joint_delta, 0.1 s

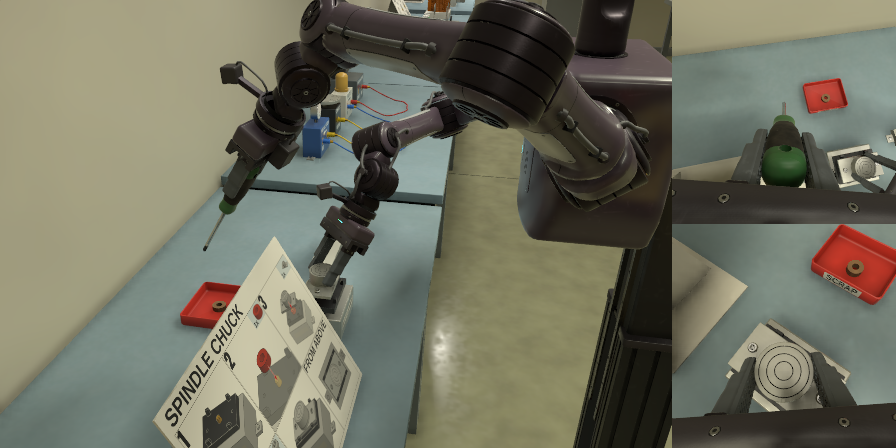R joints 56 37 -73 111 -57 -39 -80, 484 1 113, 43 36 -83, 64 -76 0, 51. L joints 143 49 -127 112 -59 9 -42, 562 197 375, 52 -14 -84, -26 -96 0, 31. Torso joints 780. Base. Camera 240 1005 741, 19 -87 -45, -98 -21 0

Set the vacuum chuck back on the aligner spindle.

R497500497498508499494490 L500501500501500500500469 B500500500
